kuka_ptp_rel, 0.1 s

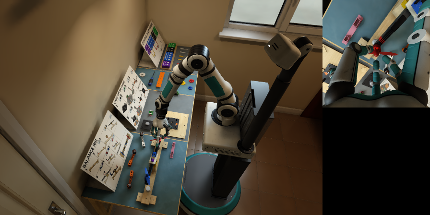R joints 1 29 131 46 28 -29, 438 77 132, 0 34 -94, 97 -24 -9, 33, tips 0 -25 147, 111 -36 131, 14 20 147, -14 20 147, -113 -36 129. Torso joints 780. Base. Camera 279 887 1378, 12 -64 -76, -98 -19 1

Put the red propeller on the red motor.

PTP_REL {A1 -0.05, A2 -0.03, A3 0.03, A4 0.04, A5 -0.11, A6 9.38}
GRIP(33.2)
